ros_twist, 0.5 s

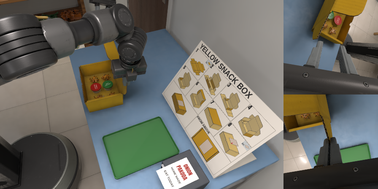R 645 -160 987, -9 24 -97, 100 0 -9, 2. L 629 186 1045, -25 -54 -81, -90 -18 40, 34. Base. Camera 543 -664 1528, 20 61 -77, 95 -31 0

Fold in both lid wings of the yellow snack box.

right_twist: {linear: {x: 0.000, y: 0.000, z: 0.000}, angular: {x: 0.00, y: 0.00, z: 0.00}}
right_gripper: {position: 0.000}
left_twist: {linear: {x: 0.027, y: -0.022, z: -0.015}, angular: {x: 0.41, y: -0.43, z: -0.38}}
left_gripper: {position: 0.034}
cmd_vel: {linear: {x: 0.000, y: 0.000}, angular: {z: 0.000}}
